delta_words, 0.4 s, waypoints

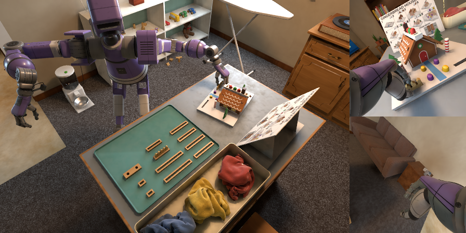R -694 814 675, 0 100 0, -41 0 -91, 34, tips 15 22 125, 24 71 126, 6 71 125, -10 40 66. L 294 959 1102, -5 99 -16, -81 6 59, 11, tips 14 -32 125, 23 -58 125, 6 -58 126, -10 -43 56. Base. Camera 1816, 0 76 65, 100 1 0

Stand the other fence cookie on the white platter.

R right 0 tipaway 0 close 1t500500500i500500500m500500500r500500499 L up 1 tipright 1 open 10t500505500i500494500m501494499r500502509 B500500500
